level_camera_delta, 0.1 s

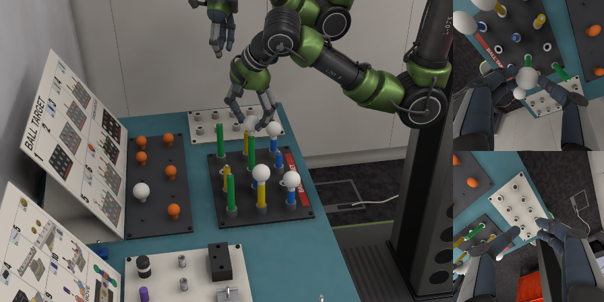R -36 637 1332, 0 100 0, 34 0 94, 26, tips 0 -22 146, 12 21 147, -12 21 147. L 28 685 1062, 0 100 0, -89 0 46, 29, tips 0 22 145, 12 -24 146, -12 -24 146. Base. Camera 843, -2 59 81, 100 4 0

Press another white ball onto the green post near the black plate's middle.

R500500500t500500500i500500500m500500500 L500513500500500500485t500482494i500515495m500516495 B500500500
